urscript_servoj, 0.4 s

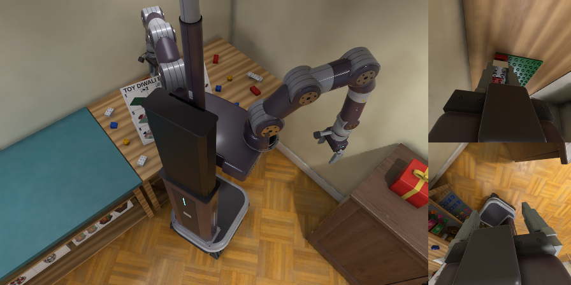R joints 47 35 26 109 1 11 -5, 286 -429 134, 0 0 -100, -67 -74 0, 94. L joints 53 66 19 62 -15 38 -56, 317 585 57, -17 5 -99, -27 -96 0, 30. Torso joints 777. Base. Camera -508 -346 1148, 47 29 -83, 54 -84 0
servoj([0.8206, 0.6076, 0.4547, 1.8944, 0.0148, 0.1851, -0.0945]) # right
rq_move(0) # right
servoj([0.9211, 1.1478, 0.3311, 1.0812, -0.2630, 0.6609, -0.9800]) # left
rq_move(172) # left
set_torso([0.777])
set_base([0.000, 0.000, 0.0000])

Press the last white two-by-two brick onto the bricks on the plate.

servoj([0.8207, 0.6073, 0.4550, 1.8950, 0.0134, 0.1843, -0.0938]) # right
servoj([0.9229, 1.1601, 0.3287, 1.0725, -0.2595, 0.6602, -0.9933]) # left
rq_move(254) # left
set_base([0.000, 0.000, 0.0001])
